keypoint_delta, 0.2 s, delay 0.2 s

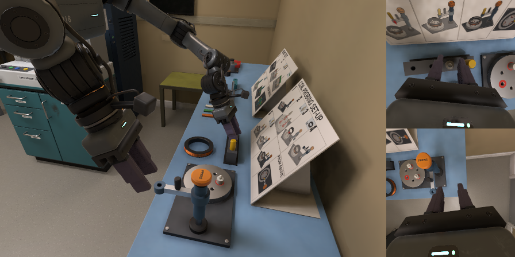R -81 291 301, 44 90 -4, -11 0 -99, 35. L 169 448 692, 44 87 -22, -45 0 -89, 36. Base. Camera 532, 1 52 85, 100 -3 0

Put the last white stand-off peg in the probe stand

R500500500 L500514500512500525487500475
